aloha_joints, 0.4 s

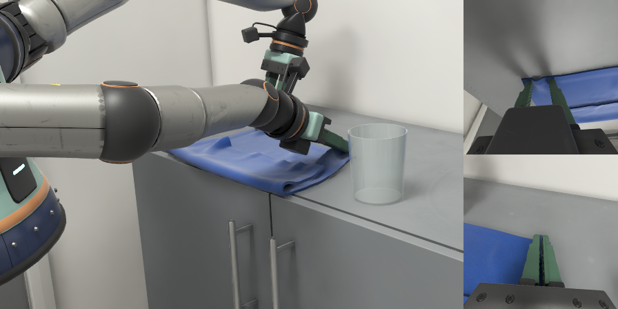R joints 79 -23 -97 45 -130 26 40, 552 311 823, 53 69 -50, 79 -62 0, 4. L joints -59 128 26 58 137 -91 23, 415 477 817, -31 -21 -93, 57 -82 -1, 30. Torso joints 205. Camera 529 -833 1165, -13 95 -29, 99 12 -7
[-1.032, 2.239, 0.458, 1.019, 2.384, -1.585, 0.397, 0.37, 1.385, -0.395, -1.686, 0.786, -2.260, 0.457, 0.700, 0.05, 0.205]

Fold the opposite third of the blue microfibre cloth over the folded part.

[-1.035, 2.236, 0.458, 1.021, 2.384, -1.580, 0.395, 0.11, 1.382, -0.403, -1.684, 0.787, -2.274, 0.464, 0.713, 0.00, 0.204]
